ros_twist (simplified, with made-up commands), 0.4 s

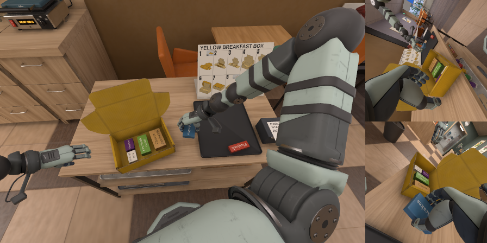R 422 -204 865, 0 0 -100, 51 86 0, 47, tips 13 10 105, 17 69 105, 3 69 105, -11 69 102. L 450 219 913, 26 -16 -95, 0 99 -17, 48, tips 13 -9 105, 18 -69 105, 3 -70 105, -10 -70 102. Base. Head -25 55. Camera 119 -31 1430, 52 -24 -82, -42 -91 0

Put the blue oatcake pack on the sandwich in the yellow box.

right_twist: {linear: {x: 0.090, y: 0.156, z: -0.006}, angular: {x: 0.00, y: -0.02, z: 0.60}}
right_gripper: {position: 0.032}
right_thumb: {thumb_x: 0.000, thumb_y: 0.000, thumb_z: 0.000}
right_index: {index_x: 0.000, index_y: 0.000, index_z: 0.000}
right_middle: {middle_x: 0.000, middle_y: 0.000, middle_z: 0.000}
right_ring: {ring_x: 0.000, ring_y: 0.000, ring_z: 0.000}
left_twist: {linear: {x: 0.001, y: 0.001, z: -0.001}, angular: {x: 0.00, y: 0.00, z: 0.00}}
left_gripper: {position: 0.048}
left_thumb: {thumb_x: 0.000, thumb_y: 0.000, thumb_z: 0.000}
left_index: {index_x: 0.000, index_y: 0.000, index_z: 0.000}
left_middle: {middle_x: 0.000, middle_y: 0.000, middle_z: 0.000}
left_ring: {ring_x: 0.000, ring_y: 0.000, ring_z: 0.000}
cmd_vel: {linear: {x: 0.000, y: 0.000}, angular: {z: 0.000}}
head: {pan: 0.00, tilt: 0.00}
